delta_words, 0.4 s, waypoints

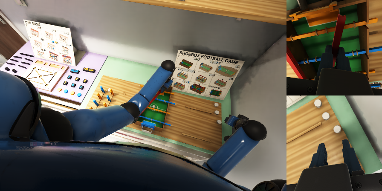R 478 683 210, 28 86 42, 83 0 -56, 32. L 124 749 451, -3 100 -3, 76 0 -65, 11. Base. Camera 876, 0 88 48, 100 0 0

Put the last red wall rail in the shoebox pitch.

R near 1 tipaway 0 L right 66 down 11 near 20 ccw 23 close 11 B500500500
